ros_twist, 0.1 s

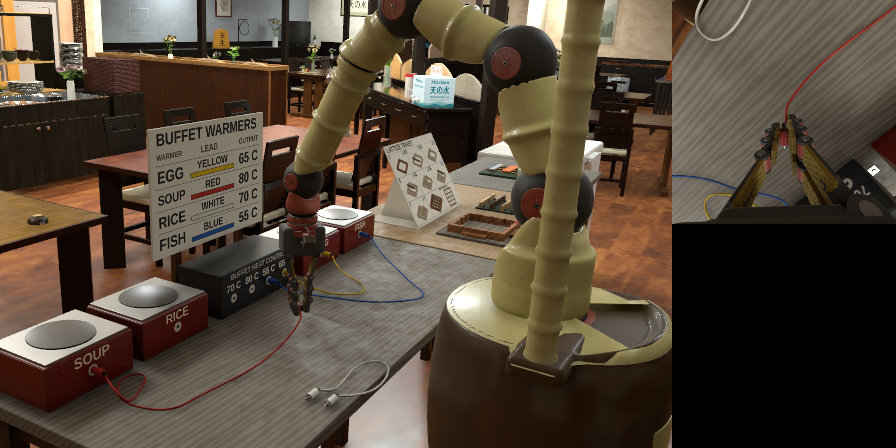R 555 -46 77, 0 0 -100, 67 74 0, 12. Base. Camera -246 1110 674, 51 -81 -28, -84 -54 4

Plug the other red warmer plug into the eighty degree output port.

twist: {linear: {x: 0.086, y: -0.064, z: -0.010}, angular: {x: 0.02, y: 0.02, z: 0.66}}
gripper: {position: 0.000}
cmd_vel: {linear: {x: 0.000, y: 0.000}, angular: {z: 0.00}}
